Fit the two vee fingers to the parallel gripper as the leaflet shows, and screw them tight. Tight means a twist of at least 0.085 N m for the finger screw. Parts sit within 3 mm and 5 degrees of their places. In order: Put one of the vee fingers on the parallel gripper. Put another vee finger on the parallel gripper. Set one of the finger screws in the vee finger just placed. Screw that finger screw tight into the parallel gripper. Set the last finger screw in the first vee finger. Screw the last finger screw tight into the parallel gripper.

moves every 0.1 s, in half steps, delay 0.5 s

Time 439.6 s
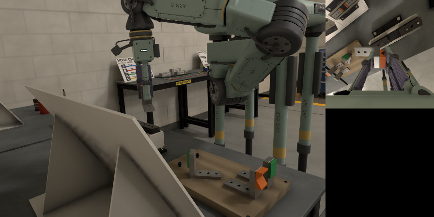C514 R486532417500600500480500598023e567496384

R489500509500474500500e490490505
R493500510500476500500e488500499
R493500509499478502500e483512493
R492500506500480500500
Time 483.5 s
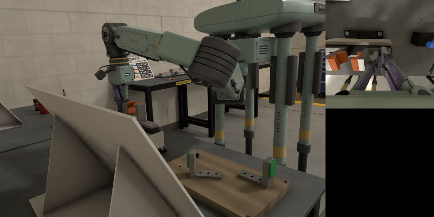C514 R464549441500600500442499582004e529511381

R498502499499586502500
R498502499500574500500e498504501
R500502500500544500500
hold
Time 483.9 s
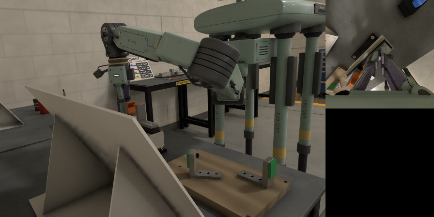C514 R464549441500600501525499597004e528512382

R500502500500502500500
hold
R500502500500500500514
R500502500500500500508
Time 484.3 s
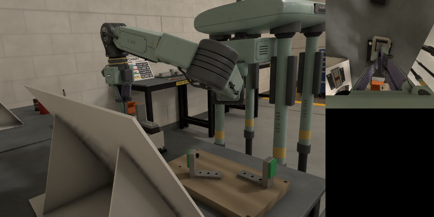C514 R464549441500600501569500572004e528513382

hold
R500502500
R500500500500494500500
R500498500500468500500
R500498500500438500500
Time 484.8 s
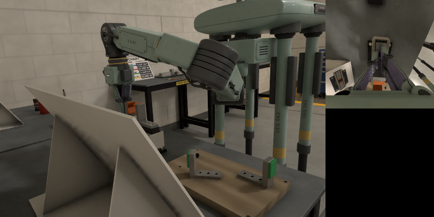C514 R464549441500600501570500571005e528513382

R502498499500420500500
R502500499500410500500
R502500499500404500500e511478505
R502500501500400500500e504492501
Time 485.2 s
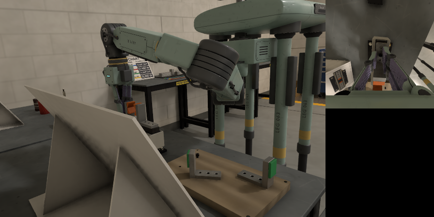C514 R464549441500600501569500572014e528513382

R500500500500396500500e502498501
R502500501500396500500e500500500
R502498501500396500500e502496501
R502500501500396500500e500500500
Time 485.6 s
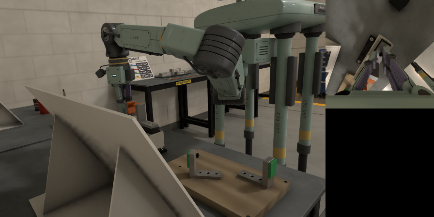C514 R464549441500600500520500598014e532505383

R501500502500400500500e498504499
R499500502500408500500e496504499
R499500502500416500500e503490503
R499500502500426500500e498502499
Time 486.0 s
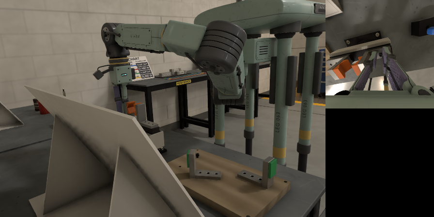C514 R464549441500600500438500579014e533503384

R500500500500454500500
R500500500e497510497
hold
R500500500500500500486
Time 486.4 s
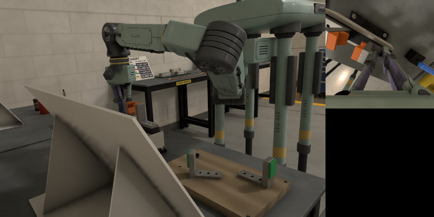C514 R465549441500600500403500526014e532504383

hold
hold
hold
hold
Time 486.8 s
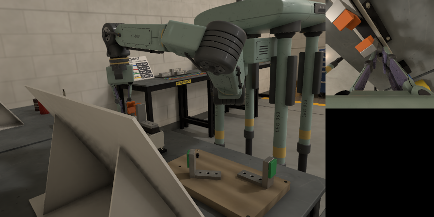C514 R465549441500600500400500490014e532505383

hold
hold
hold
R502500501501532498500
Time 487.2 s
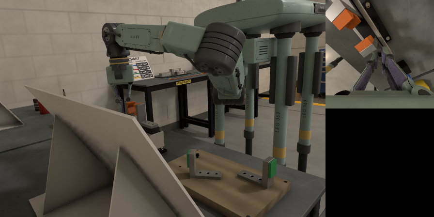C514 R464549441500600500401500490007e532505383

R502500499501566498500
R501500498500584500500
R501500498500592500500
R501500498500596500500e491520495
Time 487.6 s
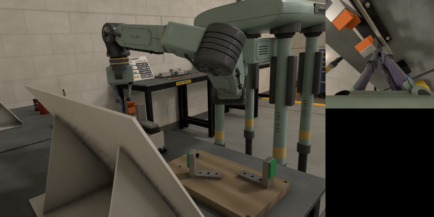C514 R464549441500600500401500490007e532505383

R499500498500600500500e502498501
R499500498500602500500e500500500
R499500498500604500500e502496501
R498500499500604500500e500498500
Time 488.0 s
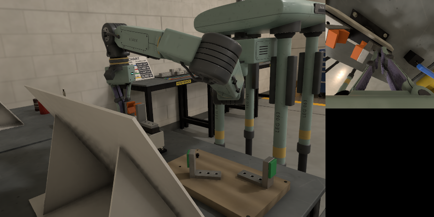C514 R464549441500600500411500546005e528512382

R498500499500604500500e500498500
R498500499500598500500
R498500499500594500500e498500499
R498500499500586500500e501496502
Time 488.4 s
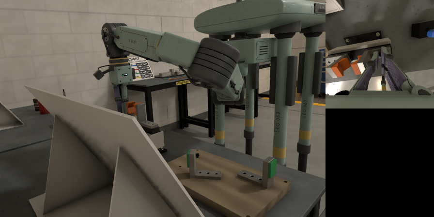C514 R464549441500600500468500595005e528512382

R498500499500572500500e507486504
R498500499500544500500
Re506488502
hold
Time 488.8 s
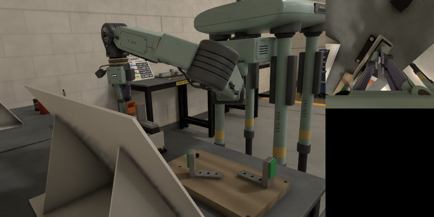C514 R464549441500600500542500591005e528513381

hold
R500500500500500500514
R500500500500500500508
hold
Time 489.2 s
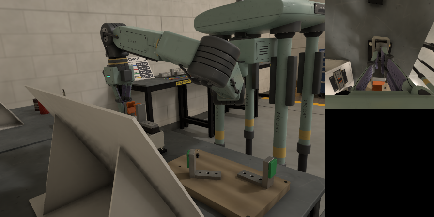C514 R464549441500600500570499571005e528511382

hold
R500502500500494500500
R500500500500468500500
R500500500500438500500
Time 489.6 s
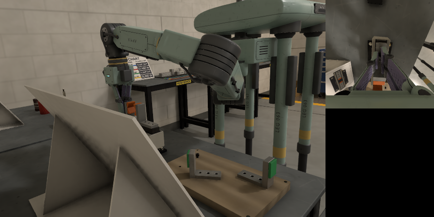C514 R464549441500600501570499571008e529510382

R502500499500420500500
R502500499500412500500e515478504
R502500501500404500500e508488502
R502500501500400500500e500502500
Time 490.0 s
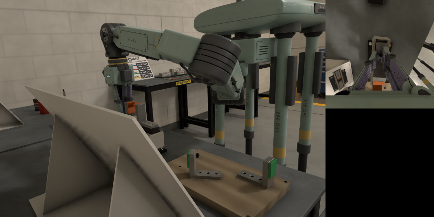C514 R464549441500600500563499578014e529509382

R502500499500396500500e502498501
R502500501500394500500e502498501
R502500501500394500500e500500500
R502500501500396500500e501496502
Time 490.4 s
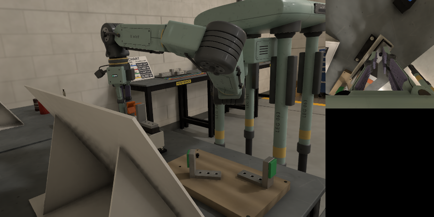C514 R464549441500600500512500599014e532504384

R500498500500402500500e498500501
R499498502500406500500e498502501
R499500502500416500500e494508498
R500500500501426498500
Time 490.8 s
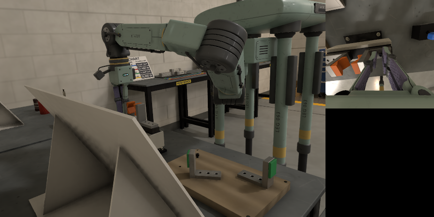C514 R465549441500600500438500579014e533503384

R500500500500454500500e503492503
R500500500500484500500
hold
R500500500500500500486
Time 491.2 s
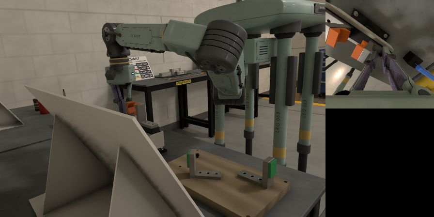C514 R465549441500600500402500518014e533503384

hold
hold
hold
hold
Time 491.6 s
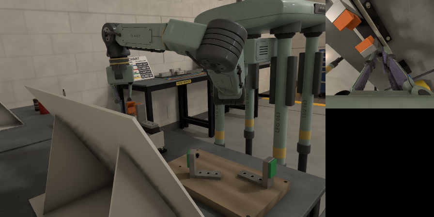C514 R465549441500600500401500490014e533503384

hold
hold
hold
R501500498500532500500
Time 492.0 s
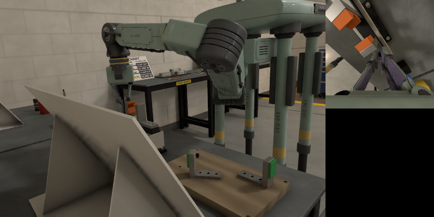C514 R464549441500600500400500490005e533503384

R501500498500566500500
R501500498500582500500
R501500498500590500500
R499500498500598500500e483528493
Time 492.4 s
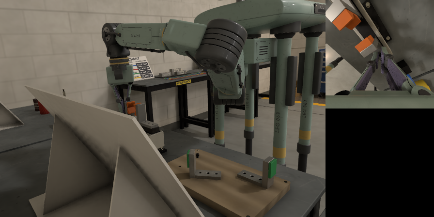C514 R465549441500600500400500490005e533503384

R499500498500602500500e488516497
R499500498500604500500e500500500
R499500498500604500500e499500502
R499500498499604502500e502498501
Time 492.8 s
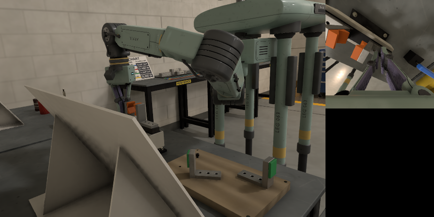C514 R464549441500600500407500537004e531508382

R498500499499602502500e496504499
R498500499499598502500e498500501
R498500499500596500500e498502501
R498500499500586500500e501494502
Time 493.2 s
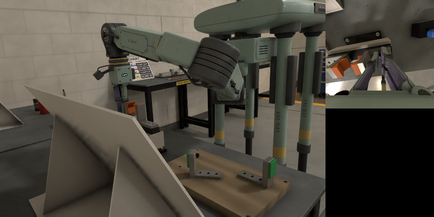C514 R464549441500600501460499591004e528512381

R498500499500572500500
R498500499499544502500
R500500500500516500500
hold
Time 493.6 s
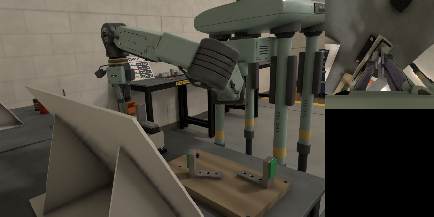C514 R464549441500600501534499594004e528512381

hold
R500500500500498500514
R500500500500500500508
R500500500500500500500
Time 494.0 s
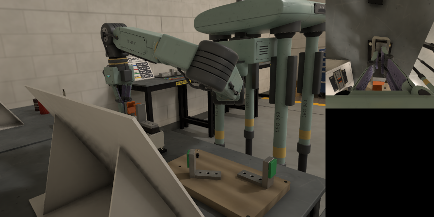C514 R464549441500600500570500571004e527514381

hold
R500500500500482500500
R501500498500452500500
R501500498500428500500
R502500501500416500500
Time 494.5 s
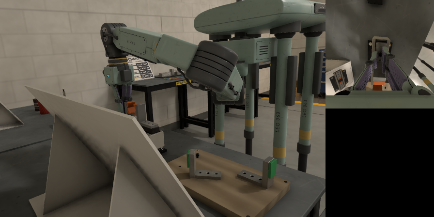C514 R464549441500600500570500571014e527514381

R502500501500408500500
R502500499500402500500e513478506
R502498501500398500500e502496501
R500500500500396500500e502498501
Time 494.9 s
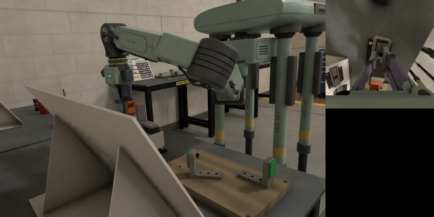C514 R464549441500600500557499582014e528511382

R502500501500394500500e500502500
R502500501500398500500e502498501
R499500502500402500500e500500500
R501500502500404500500e496504499
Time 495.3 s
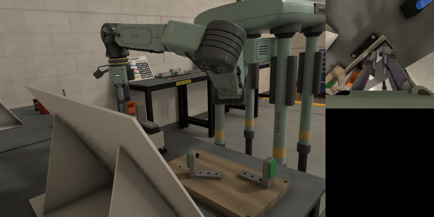C514 R464549441500600500483500599014e532504383

R501500502500408500500e496504499
R500500500500418500500
R500500500500440500500
R500498500500472500500
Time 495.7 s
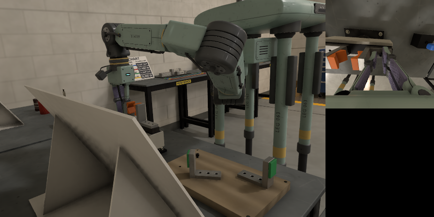C514 R464549441500600500419500558014e533503384

hold
hold
R500500500500500500486
hold
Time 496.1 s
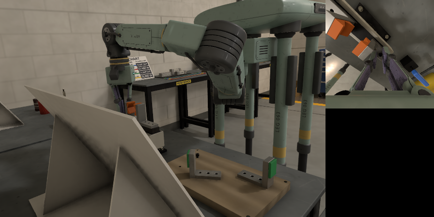C514 R465549441500600500400500503014e533502384

hold
R502500501
hold
hold
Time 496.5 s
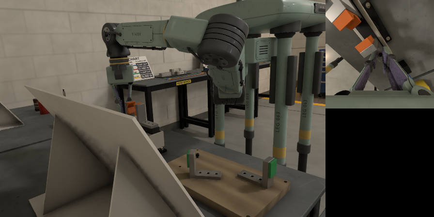C514 R465549441500600500400500490014e534500385

hold
hold
R502500499500532500500e490522493
R501500498500566500500
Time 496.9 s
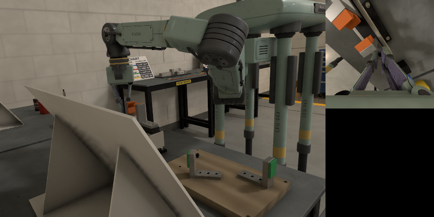C514 R464549441500600500401500490007e534500385

R501500498501584498500
R501500498500588500500
R501500498500596500500
R499500498500602500500e487526494
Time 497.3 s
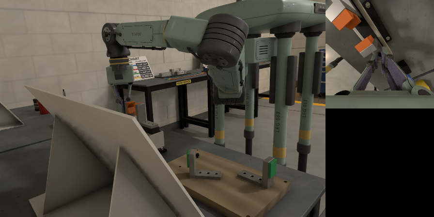C514 R465549441500600500400500492005e533502384

R499500498500604500500e494512498
R499500498500604500500e500502500
R499500498500604500500e502494501
R499500498500600500500e500500500
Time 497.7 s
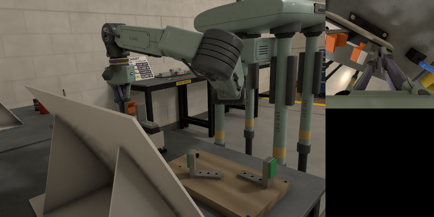C514 R464549441500600500411500545005e530509382

R498500499500600500500e502494501
R498500499500592500500e498500501
R498500499500584500500e496504499
R498500499500572500500e502496501
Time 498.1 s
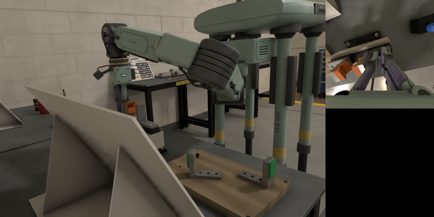C514 R464549441500600500469500595004e528512382

R498500499499544502500
hold
R499500498500502500500
hold
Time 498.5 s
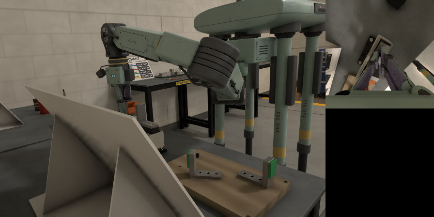C514 R464549441500600500542500591004e528512382

hold
R500500500500498500514
R500500500500498500508
hold
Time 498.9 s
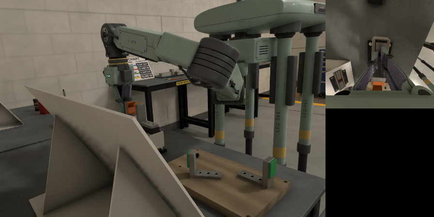C514 R464549441500600500570500571004e528512382

hold
R500500500499496502500
R500500500500468500500
R501500498500438500500
